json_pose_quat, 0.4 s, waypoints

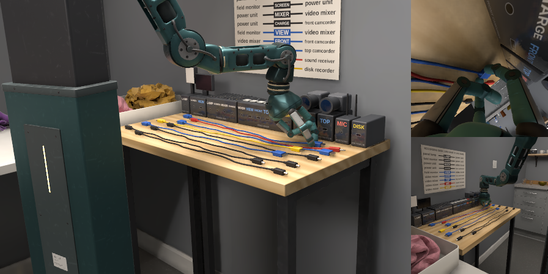R 411 -327 11, 9 -57 -82, 12 -81 58, 28, tips 0 30 107, 17 10 153, -16 9 153. Base. Camera -724 -786 355, 79 55 -26, 56 -83 -5
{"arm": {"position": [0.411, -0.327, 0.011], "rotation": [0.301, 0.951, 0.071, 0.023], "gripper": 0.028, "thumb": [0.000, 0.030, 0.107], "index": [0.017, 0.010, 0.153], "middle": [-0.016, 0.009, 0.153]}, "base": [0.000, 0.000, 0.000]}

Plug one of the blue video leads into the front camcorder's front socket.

{"arm": {"position": [0.412, -0.327, 0.031], "rotation": [0.300, 0.949, 0.097, 0.031], "gripper": 0.014, "thumb": [0.000, 0.030, 0.106], "index": [0.007, 0.004, 0.149], "middle": [-0.006, 0.003, 0.147]}}
